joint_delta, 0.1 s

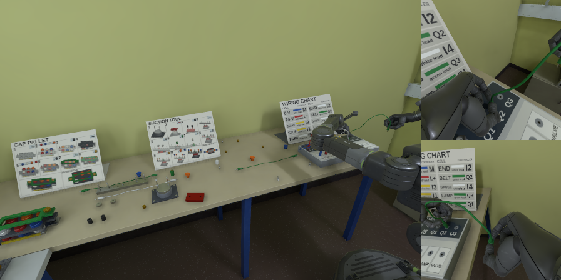R joints 101 79 -81 104 -77 46 -141, 555 -305 901, 5 64 -77, 100 -7 0, 2, tips 17 34 107, 18 56 108, 6 45 63, -10 43 56, -22 42 50. L joints 101 14 -89 68 104 -41 30, 622 -115 846, -28 -53 -80, -87 49 -1, 0, tips 21 -35 104, 20 -54 105, 7 -44 66, -10 -41 59, -22 -41 53. Torso joints 141. Base. Camera -394 968 1496, 88 -14 -46, -19 -98 -6

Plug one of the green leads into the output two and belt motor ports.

R502500501510491500514498t500503498i501493496m500500500r500500500l500500501 L501501498504497498505506t499505502i499493502m500500501r500500500l500501500 B500500500
